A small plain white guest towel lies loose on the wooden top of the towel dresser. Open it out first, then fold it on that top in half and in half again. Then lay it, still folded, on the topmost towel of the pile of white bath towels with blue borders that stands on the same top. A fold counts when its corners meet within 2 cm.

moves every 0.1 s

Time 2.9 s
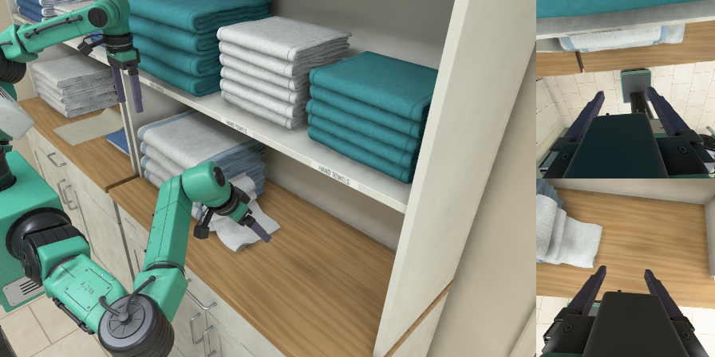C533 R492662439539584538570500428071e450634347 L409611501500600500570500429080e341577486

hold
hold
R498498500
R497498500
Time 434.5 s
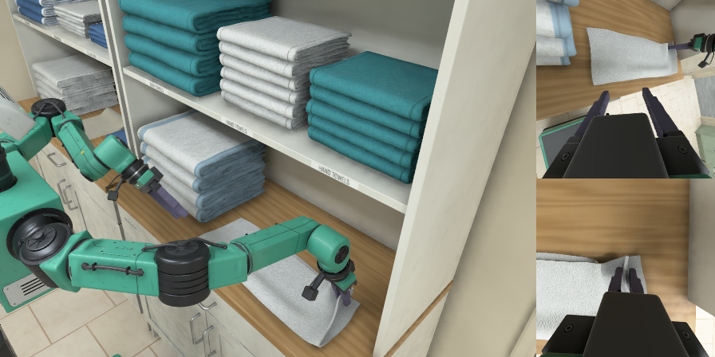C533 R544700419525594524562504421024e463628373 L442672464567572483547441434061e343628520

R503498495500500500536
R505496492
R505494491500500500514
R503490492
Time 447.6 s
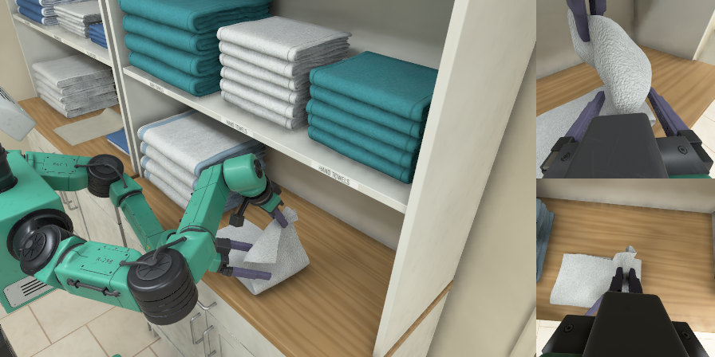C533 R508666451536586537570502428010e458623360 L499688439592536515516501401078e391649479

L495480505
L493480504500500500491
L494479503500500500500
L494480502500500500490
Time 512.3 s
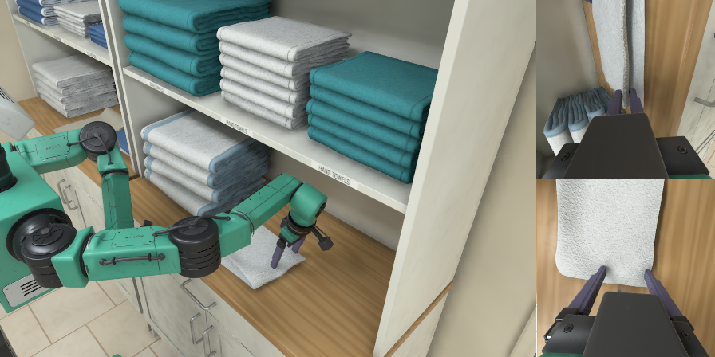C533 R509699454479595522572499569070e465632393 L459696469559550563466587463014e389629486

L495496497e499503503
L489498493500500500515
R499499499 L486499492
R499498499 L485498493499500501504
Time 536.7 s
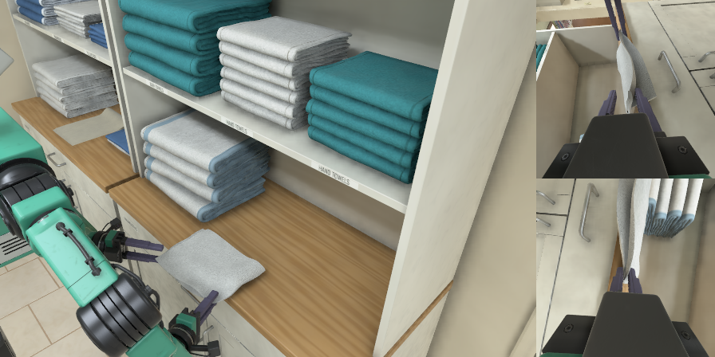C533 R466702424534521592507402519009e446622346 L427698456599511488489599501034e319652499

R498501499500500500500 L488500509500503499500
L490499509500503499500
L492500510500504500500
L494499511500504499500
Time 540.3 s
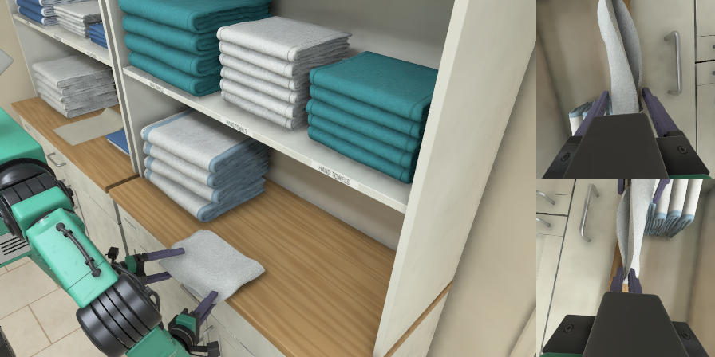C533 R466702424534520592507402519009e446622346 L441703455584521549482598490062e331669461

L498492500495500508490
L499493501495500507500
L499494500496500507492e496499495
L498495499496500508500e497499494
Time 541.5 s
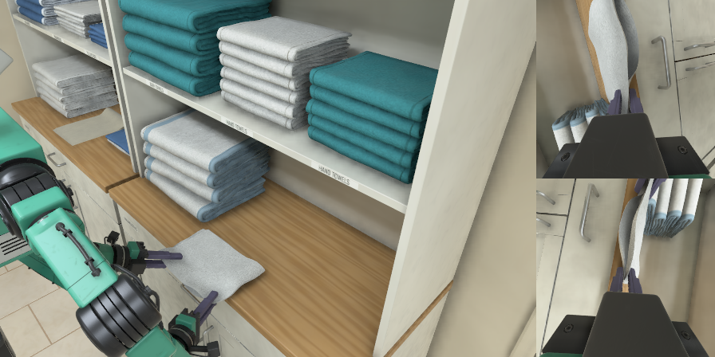C533 R466702424534520592507402519009e446622346 L439701454577546545461589477013e327668455

L497503499500500500493
L497503499500500500493
L498504499
hold
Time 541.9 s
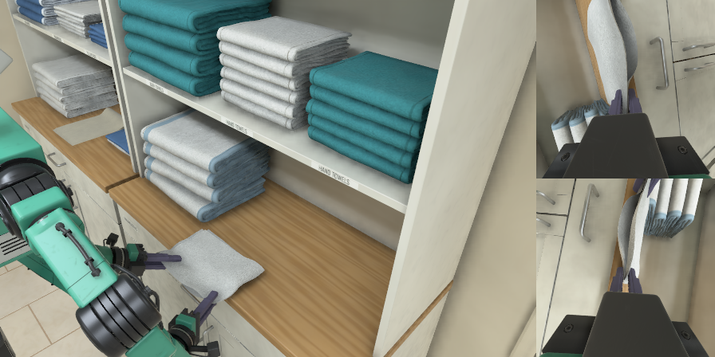C533 R466702424534520592507402519009e446622346 L439702453577545545461589477010e327668455

hold
L498502501500500500505
L498502501500500501490
hold
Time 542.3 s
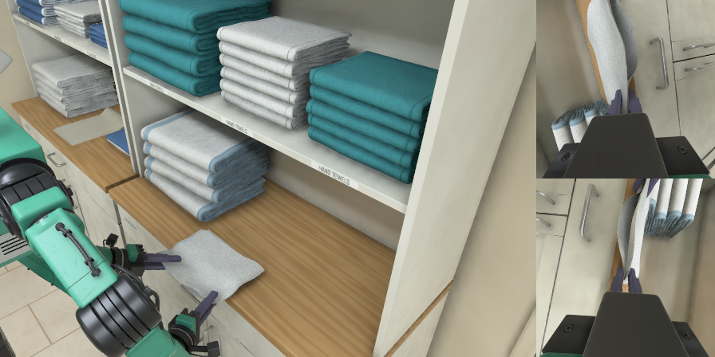C533 R466702424534520592507402519009e446622346 L439702453577545545461589478010e327668455

L499501500
hold
hold
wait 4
R499498500499500500510
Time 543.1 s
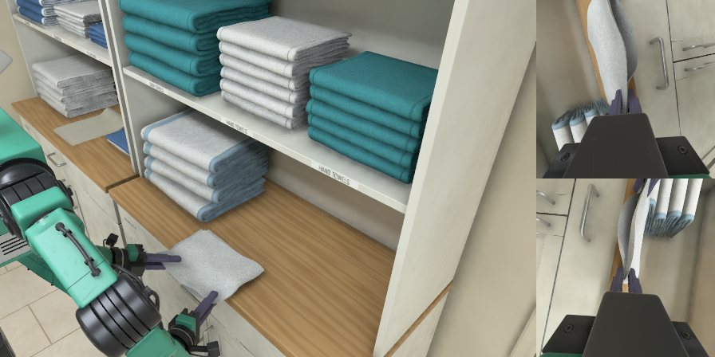C533 R466702424534520592507402519009e446622346 L439702453577545545461589478010e327668455

R499496500499500500527
R499495500
R499494499
R495495493501499500500
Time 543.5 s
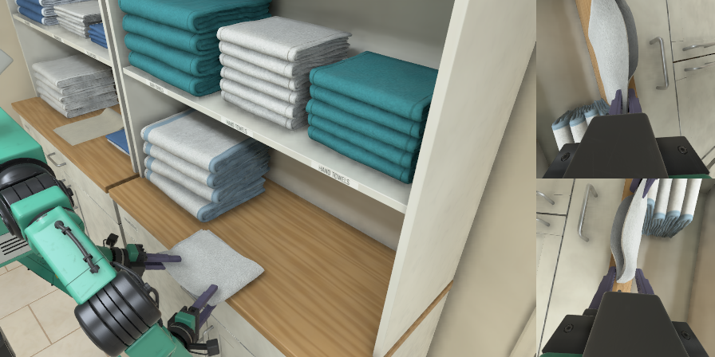C533 R466700424534521592507402520036e447620345 L439702453577545545461589478010e327668455

R491497486501498500500
R489499486500498500500
R487499490500497500500
R485497495501497499500
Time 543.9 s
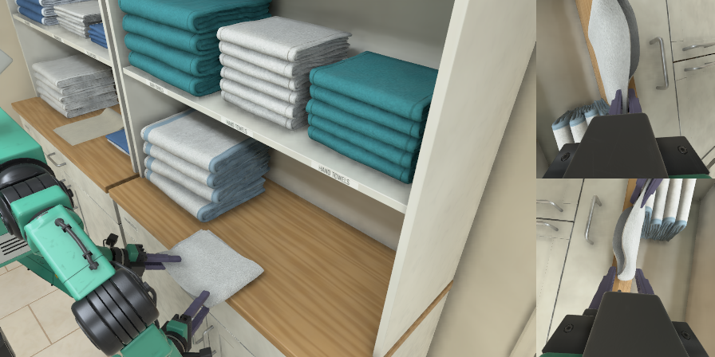C533 R461700418530521593506402520036e446618344 L439702453577545545461589478010e327668455

R485497499502498499500
R483497504502498500500
R482496508502497500500
R481495510502497499500
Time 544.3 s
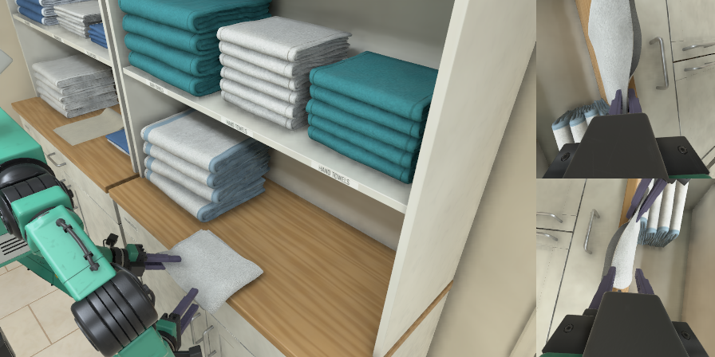C533 R454698420527518595505402517036e446619344 L439702453577545545461589478010e327668455

R481495511503498499500
R481495512503498499500
R483495511502497499500
R489497507
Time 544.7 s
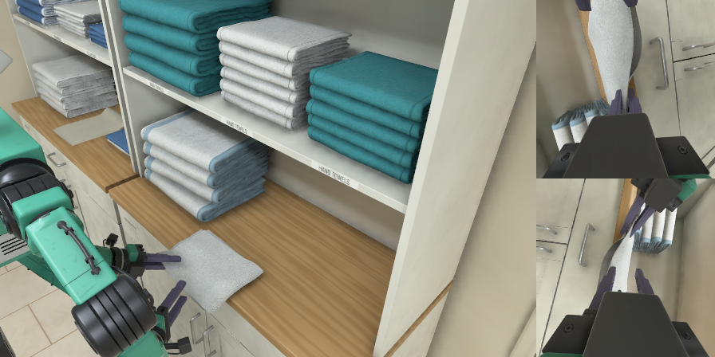C533 R447697424524514596503401514036e445621344 L439702453577545545461589478010e327668455

hold
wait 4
R500500501
hold
hold
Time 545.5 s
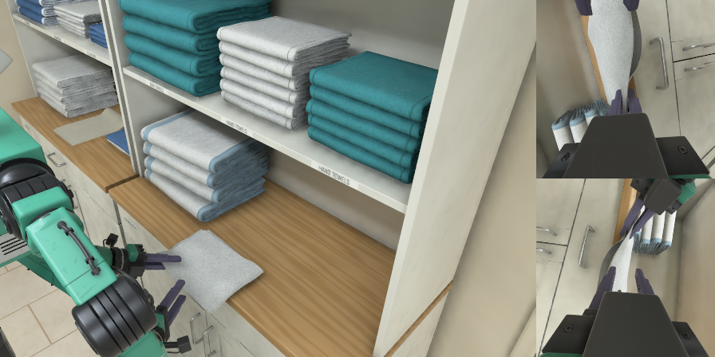C533 R447697425524514596503401514036e445621345 L439702453577545545461589478010e327668455

hold
R497505502504500499503
R495510504508500498504
R493513505509500498500
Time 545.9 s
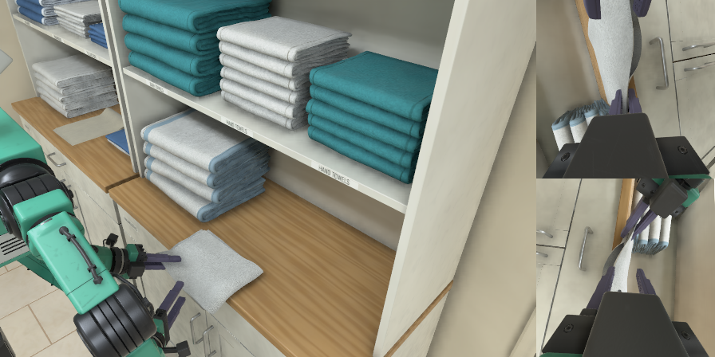C533 R445700426524506597501400506040e444627346 L439702453577545545461589478010e327668455

R494511506508500498500
R497507509505500499500
R500502514
R502499516
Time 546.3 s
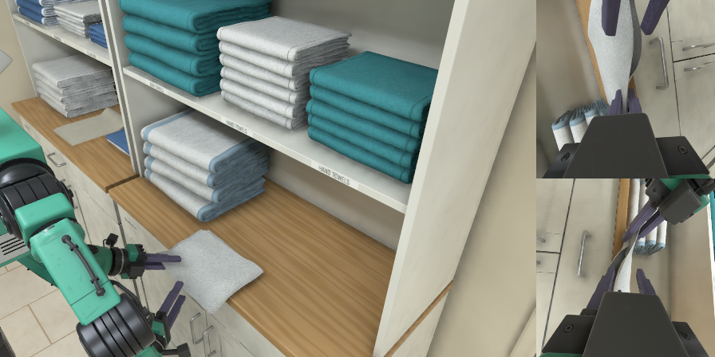C533 R445702430524500597500400500040e442635348 L439702453577545545461589478010e327668455

R502499516
R502499516
R502499515
R501499510
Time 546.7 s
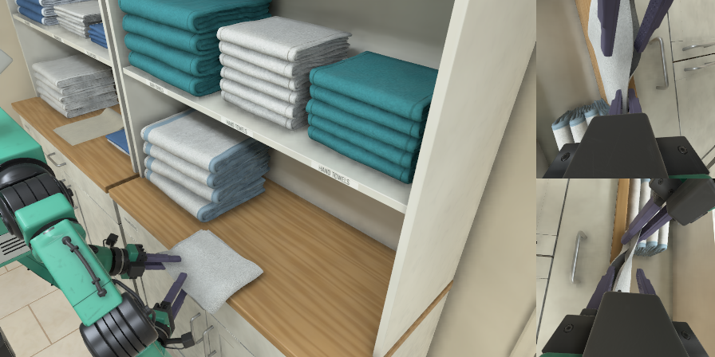C533 R446702437524500597500400500040e442637350 L439702453577545545461589478010e327668455

hold
hold
hold
R500499503499500500496
R501498505498500500492
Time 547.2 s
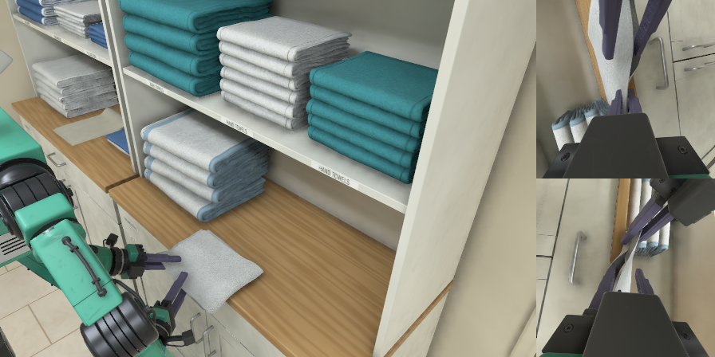C533 R446702438524501597500400501032e442637350 L439702453577545545461589478010e327668455

R501498506498500500500
R501498506498500500490
R501499504498500500500
R500501502498500501489
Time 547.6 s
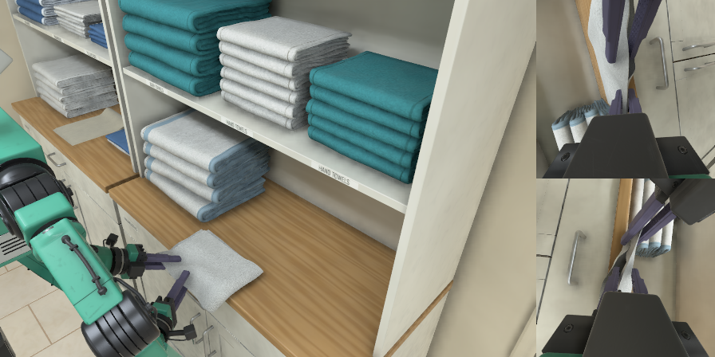C533 R447701439524504597501400504011e443635350 L439702453577545545461589478010e327668455

R499502500498500501500
R499502500498500500495
R499502500498500500494
hold
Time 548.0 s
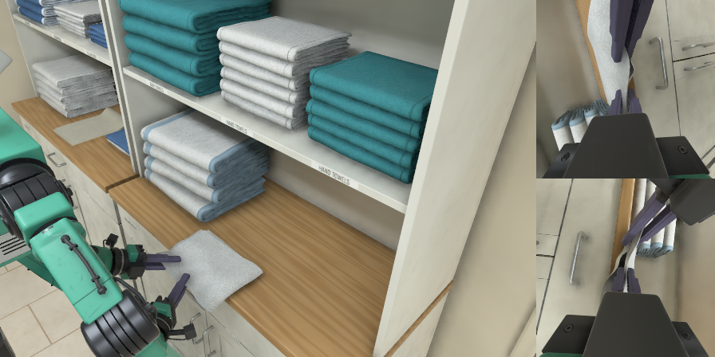C533 R446702439524506597501400506006e443635350 L439702453577545545461589478010e327668455

R500502500
L499500501499500499510
R499500500498500500490 L500499501501500496500
R499499500 L500497501503500493513
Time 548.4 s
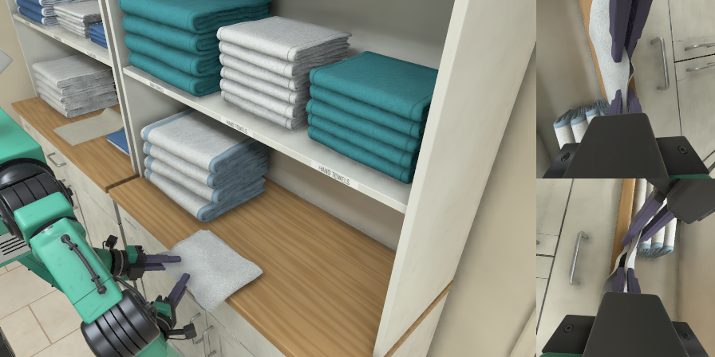C533 R446702439524507597501400507005e443634350 L439702453578541546464591479010e327668455

R499498500497500501500 L500496502504500492500
R499498500 L501496502505500491524
R499497501498500500500 L501496501505500491500
R500497501 L500495501504501491500
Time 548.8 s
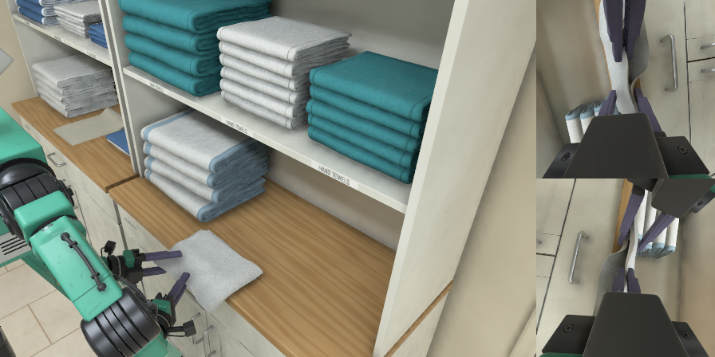C533 R446701439524510597502400510005e444632349 L439701453583528549476596486034e328669458

R501497502499501500500 L500497501503501495500
R502497503499502501500 L499499501501500498500
R502498503500503500500
R503498503
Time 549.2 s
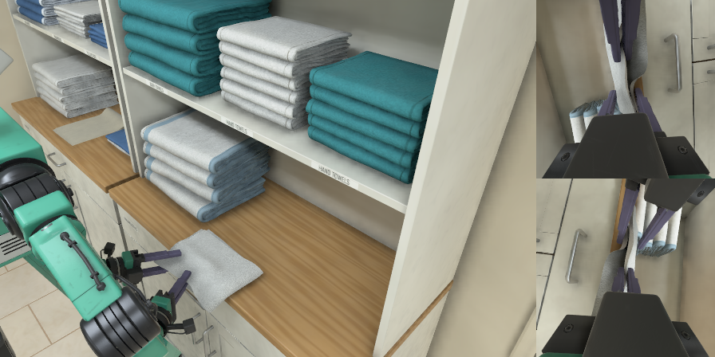C533 R447700440527510596502401510005e444632349 L439700454584524549479597488034e328669460

R503498504500502500500
R503498504499502500500
R501498503500502500500
hold
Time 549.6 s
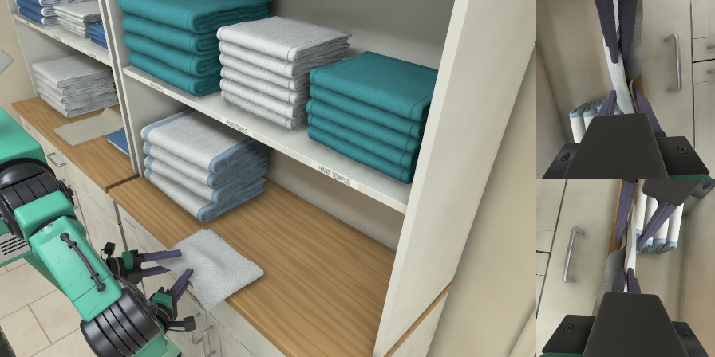C533 R449700441529510595503401510005e444632349 L439700454584524549479597488034e328669460

hold
hold
R499498500503500504500 L499499500501500499504
R499497500507500507500 L499499500501500498508
R499496501509500508500 L499498500502500497500
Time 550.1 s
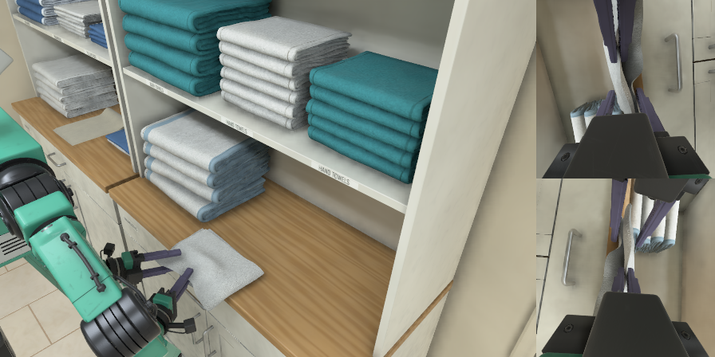C533 R449699441529507596508400505005e444633349 L439700454584523549480597489042e329669460

R499496501509500509500 L499498500502500497504
R499496500509500509500 L499499500501500497500
R499496500509501508500 L499499500501500497500
R500497501506504505500
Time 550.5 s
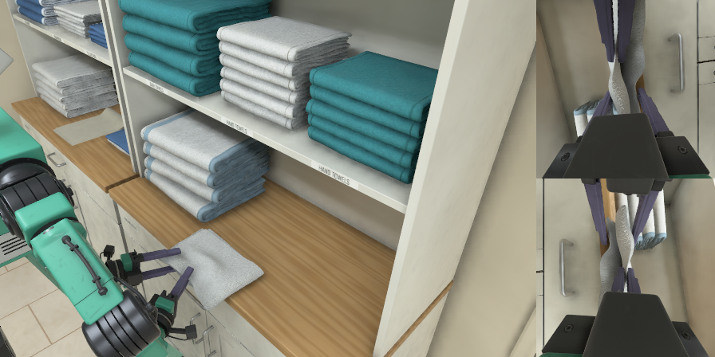C533 R449698441529498596520402492005e443636350 L439700454585518550484598491046e330669461

R501498501502508502500
R501499501500510500500
R501499501500511500500
R501499501501511500500
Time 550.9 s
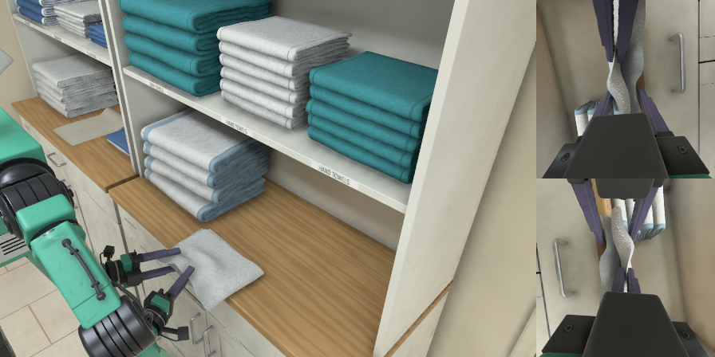C533 R449697442541497591520403488005e441639350 L439700454585518550485598491046e330669461

R501500500501510500500
R500500500500506500500
hold
hold
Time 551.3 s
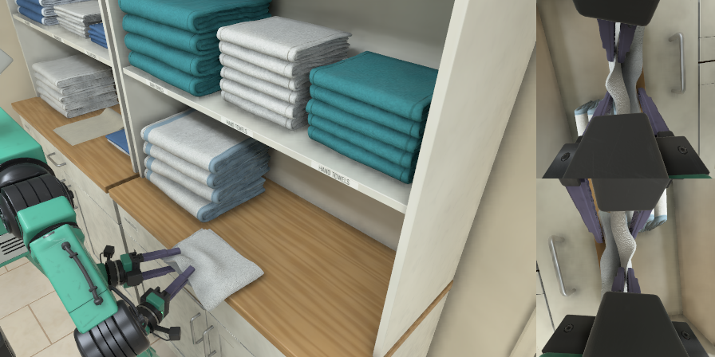C533 R450697442549497587519403486005e438642351 L439700454585518550485598491046e330669461

hold
R499501501498500499500 L499500500501500499497
R499503501496499497500
R499505501495499497500
R499506502495499497500 L499499500500500499497
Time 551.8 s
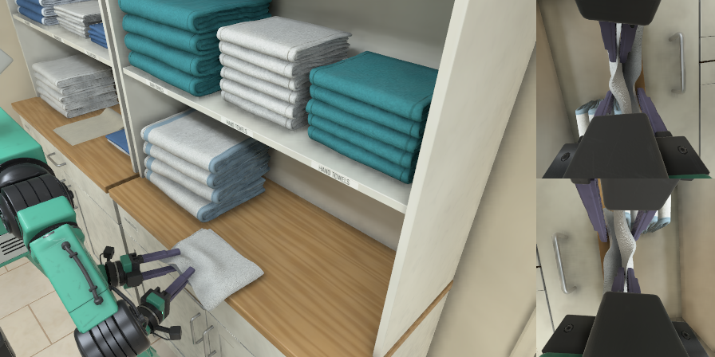C533 R450699442548500588517402491005e439641350 L439700453585516550486599492043e330669461

R499505502495500496500 L499500500501500498500
R498505501494499496500 L499500500501500498494
R498504501494499497500 L499500500
R499503501494498497500 L499501500500500500493
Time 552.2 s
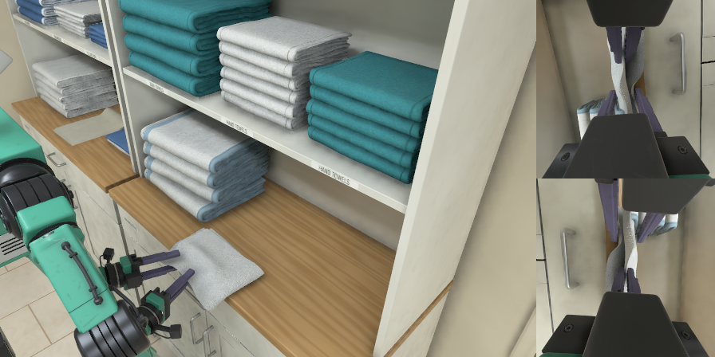C533 R449701442547504588511401498005e439641350 L439700453585514550488599493035e331669461

R499502500493497496500
R499502500493497496500 L499501501
L499501501
hold
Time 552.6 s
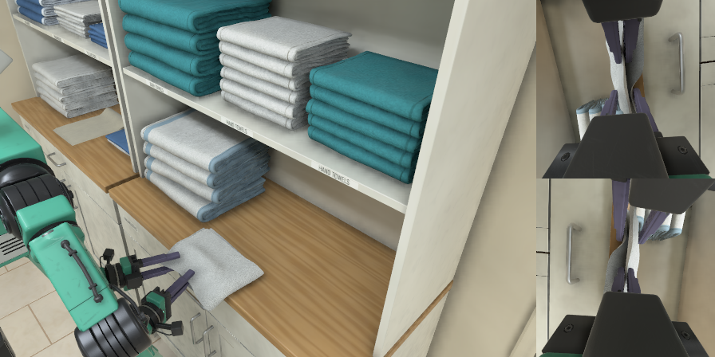C533 R449701442545508589507400505005e440639350 L439701453585514550488599493028e331669461

R499500501
hold
L499500500500500499507
R498500502499499500500 L500500500501501498500
R498500503499498500500 L500501501502502497514
